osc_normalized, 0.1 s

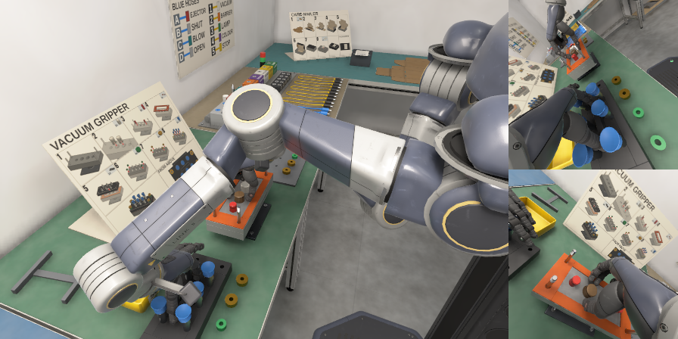R 488 16 899, 1 0 -100, 100 6 1, 34, tips 15 22 124, 24 71 125, 6 71 126, -10 40 66, -21 39 60. L 483 282 846, -3 -4 -100, -11 99 -3, 96, tips 17 1 125, 20 -91 126, 5 -153 102, -18 -145 97, -38 -123 85. Base. Camera 210 572 1411, 32 -75 -57, -92 -40 0

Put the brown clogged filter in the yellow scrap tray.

[0.000, 0.000, 0.000, 0.000, 0.000, 0.000, 0.48, 0.000, 0.016, 0.000, 0.000, -0.013, 0.000, 0.000, -0.019, 0.000, 0.000, 0.000, 0.000, 0.000, 0.000, 0.000, 0.000, 0.000, 0.000, 0.000, 0.000, 0.000, -0.95, 0.000, 0.000, 0.000, 0.000, 0.000, 0.000, 0.000, 0.000, 0.000, 0.000, 0.000, 0.000, 0.000, 0.000, 0.000, 0.000, 0.000, 0.000]
